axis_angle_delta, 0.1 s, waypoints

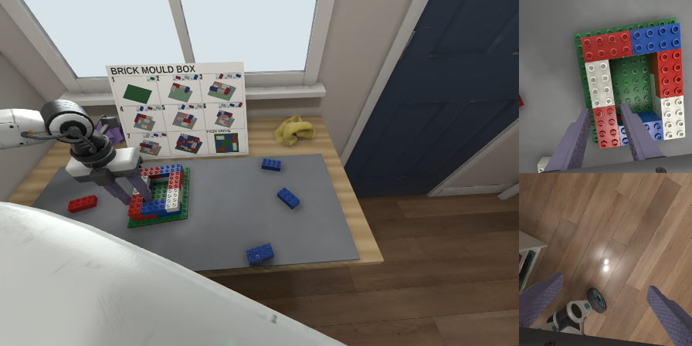R 271 -500 121, 0 0 -100, -71 -71 0, 128. L 287 456 53, 0 0 -100, 53 -85 0, 45. Base. Head 22 51. Camera 140 29 531, 58 24 -78, 38 -93 0

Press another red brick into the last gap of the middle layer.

right position: 0.0 0.0 0.0; rotation: -0.14 0.22 -0.97 0.5
left position: -0.5 -0.2 2.5; rotation: -0.43 0.82 -0.37 0.3
base: 0.0 0.0 0.0
head: -1.0 -0.2
